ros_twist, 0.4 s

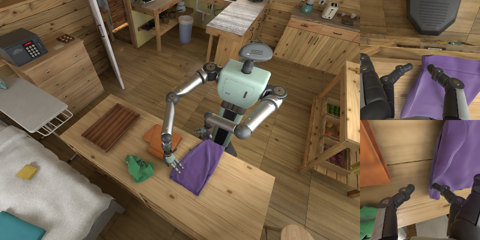R 678 -216 38, 17 21 -96, -1 98 21, 37, tips 0 -21 145, 23 103 128, 0 34 146, -23 105 127. L 298 -100 43, 0 -1 -100, 0 100 -1, 30, tips 0 25 145, 23 -101 130, 0 -23 146, -23 -102 129. Base. Camera 1086 86 1312, -53 -30 -80, -51 86 2

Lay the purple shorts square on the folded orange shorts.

right_twist: {linear: {x: -0.016, y: -0.013, z: 0.100}, angular: {x: 0.07, y: -0.07, z: 0.00}}
right_gripper: {position: 0.038}
right_thumb: {thumb_x: 0.000, thumb_y: 0.000, thumb_z: 0.000}
right_index: {index_x: 0.000, index_y: 0.000, index_z: 0.000}
right_middle: {middle_x: 0.000, middle_y: 0.000, middle_z: 0.000}
right_ring: {ring_x: 0.000, ring_y: 0.000, ring_z: 0.000}
left_twist: {linear: {x: -0.003, y: -0.001, z: 0.089}, angular: {x: -0.16, y: 0.00, z: 0.00}}
left_gripper: {position: 0.030}
left_thumb: {thumb_x: 0.000, thumb_y: 0.000, thumb_z: 0.000}
left_index: {index_x: 0.000, index_y: 0.000, index_z: 0.000}
left_middle: {middle_x: 0.000, middle_y: 0.000, middle_z: 0.000}
left_ring: {ring_x: 0.000, ring_y: 0.000, ring_z: 0.000}
cmd_vel: {linear: {x: 0.000, y: 0.000}, angular: {z: 0.000}}
